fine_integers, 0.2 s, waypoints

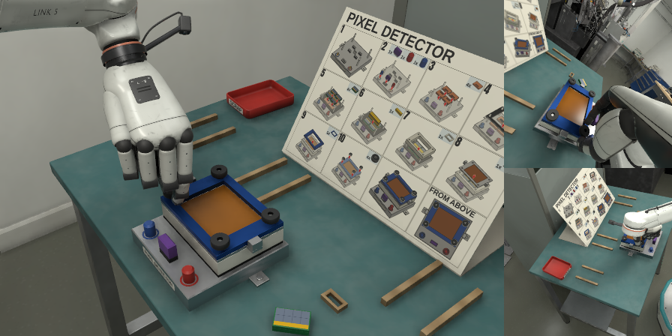R 490 12 97, -1 1 -100, -36 -93 0, 16, tips 21 40 177, 21 94 178, 9 61 105, -14 57 94, -31 55 84. Base. Camera 68 -517 611, 61 52 -59, 64 -77 -2
49038,1186,9683,-30803,5799,218,1626,2081,3985,17663,2139,9354,17783,927,6129,10542,-1409,5696,9355,-3050,5545,8426,0,0,0

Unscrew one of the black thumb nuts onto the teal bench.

49031,1208,9519,-29930,9100,318,1619,2104,4018,17666,2115,9285,17768,904,6153,10524,-1415,5753,9303,-3038,5541,8442,-25,0,0
